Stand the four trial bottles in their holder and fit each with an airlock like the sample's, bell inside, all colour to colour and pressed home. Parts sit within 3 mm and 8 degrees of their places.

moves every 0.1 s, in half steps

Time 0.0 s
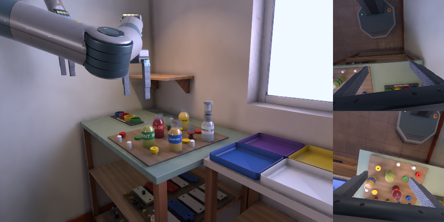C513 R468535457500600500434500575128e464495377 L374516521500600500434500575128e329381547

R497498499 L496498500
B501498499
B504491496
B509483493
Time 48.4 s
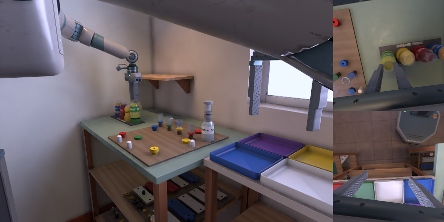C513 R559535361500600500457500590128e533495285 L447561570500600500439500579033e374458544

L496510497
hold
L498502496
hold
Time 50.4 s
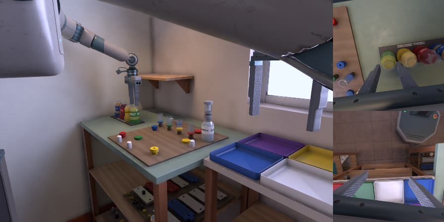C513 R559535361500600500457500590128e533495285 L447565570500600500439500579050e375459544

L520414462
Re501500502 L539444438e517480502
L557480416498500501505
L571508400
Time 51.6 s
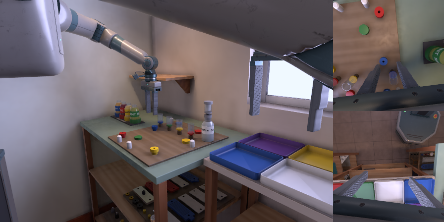C513 R559535361500600500457500590128e533494285 L477572529499600500439499579053e405459545

L521582463
L507556480499500498497
hold
hold
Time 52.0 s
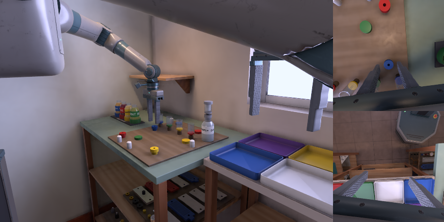C513 R559535361500600500457500590128e533494285 L479581526500600500439500579054e412464543

hold
L499500498
hold
hold
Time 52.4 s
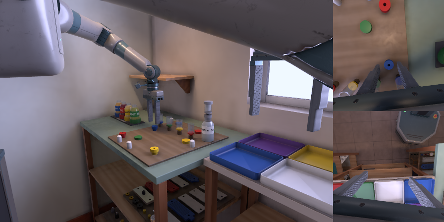C513 R559535361500600500457500590128e533494284 L479582525500600500439500579054e412465543

hold
hold
hold
hold
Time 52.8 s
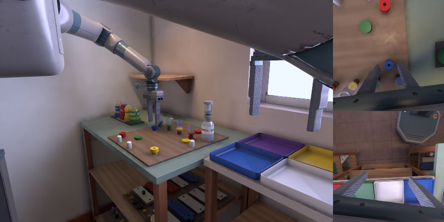C513 R559535361500600500457500590128e533494285 L479582525500600500439500579054e412465543

L498498501
hold
hold
hold
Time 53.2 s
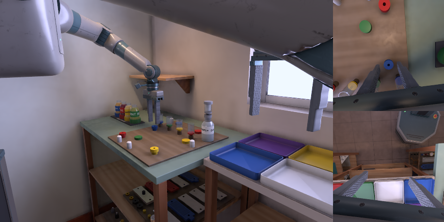C513 R559535361500600500457500590128e533494285 L479582526500600500439500579054e412465543

L498512501
L499528503
L499536503
L501536502
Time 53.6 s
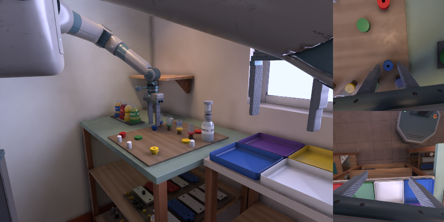C513 R559535361500600500457500590128e533494285 L479586526500600500439500579054e413467543

L499524498
L499512498
hold
hold
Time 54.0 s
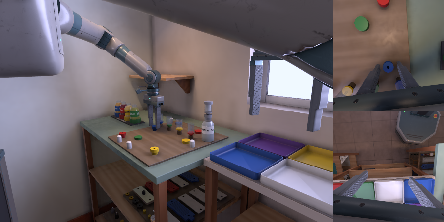C513 R559535361500600500457500590128e533494285 L479588526500600500439500579054e414469543

hold
L499498498502500499474
hold
hold
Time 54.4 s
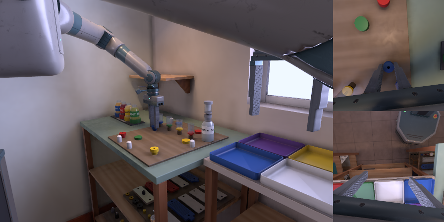C513 R559535361500600500457500590128e533494285 L479588526500600500439500579033e414469543

hold
hold
L497498499500500500494
hold
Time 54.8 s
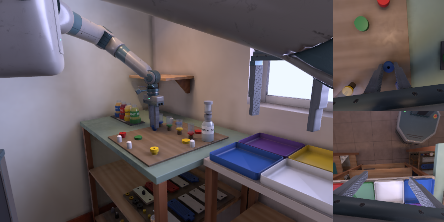C513 R559535361500600500457500590128e533494285 L479588526500600500439500579033e414469543

hold
L497466504
L495434507
L486406517e465454510
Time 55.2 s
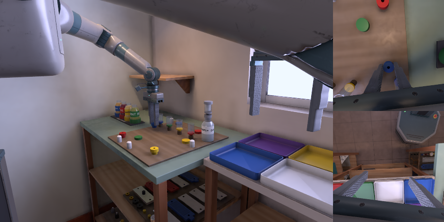C513 R559535361500600500457500590128e533494285 L479585527500600501439500579033e412467543

L475396525e449446512
L463396536
L453402548
L448416556498494501500
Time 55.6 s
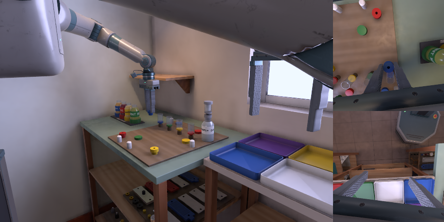C513 R559535361500600500457500590128e533494284 L474568532501600501439500579033e401458545

L448432563498484501500
L445446571501472502500
L442456582501462502500
L431466590501456502500
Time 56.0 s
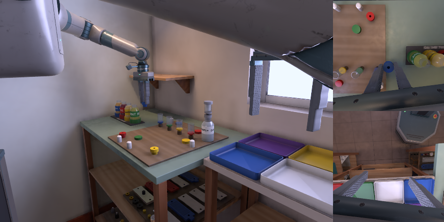C513 R559535361500600500457500590128e533494285 L465558545500600500427500569033e388456545

L422472600500454500500
L416480610500456500500e428502494
L410484620500460500500e436502492
L411486621500462500500e446502493
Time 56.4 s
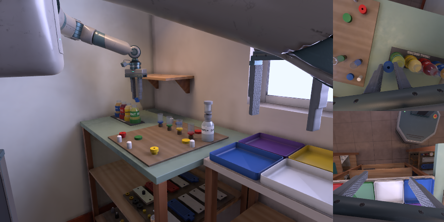C513 R559535361500600500457500590128e533494285 L451555563500600499413501549033e375456544

L413486620503462501500e455504493
L411482617503462501500e462504493
L410480615503462501500e470502496
L413480612503458501500e482502496
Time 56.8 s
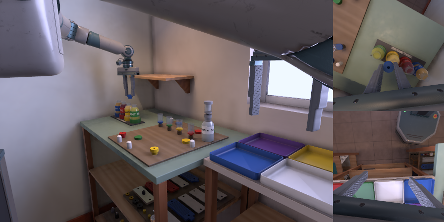C513 R559535361500600500457500590128e533494285 L437552583500600500404500529033e368457543

L417484607503456501500e493502499
L426490598501452502500e505500502
L431494590501454502500
L431502595501464502500
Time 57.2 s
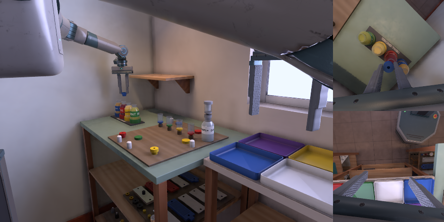C513 R559535361500600500457500590128e533494285 L425551599500600499400500504033e367457543

L427512597503476501500
L434528588
L444540569
L464532542
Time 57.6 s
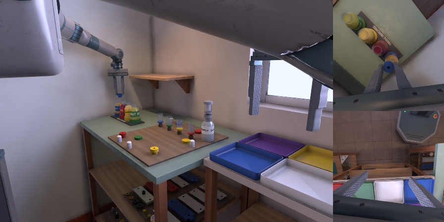C513 R559535361500600500457500590128e533494285 L415556613500600499400500496033e373459544

L481518519
hold
hold
hold
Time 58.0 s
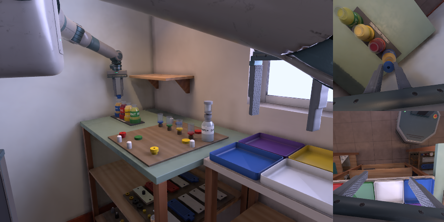C513 R559535361500600500457500590128e533494285 L414558614500600500400500496033e375461544

hold
hold
hold
L500496496
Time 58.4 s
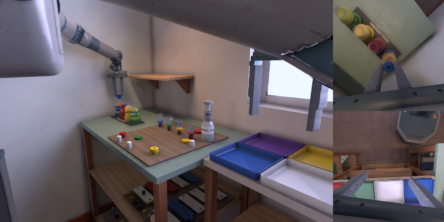C513 R559535361500600500457500590128e533494285 L414558614500600500400500497033e375461544

hold
hold
L501496497
hold
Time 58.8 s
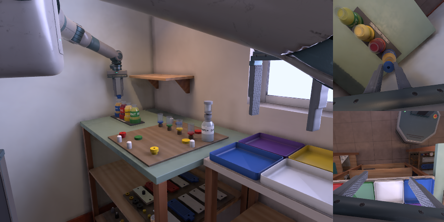C513 R559535361500600500457500590128e533494285 L414558614500600500400500497033e375461544

hold
hold
L495500491
L493502488
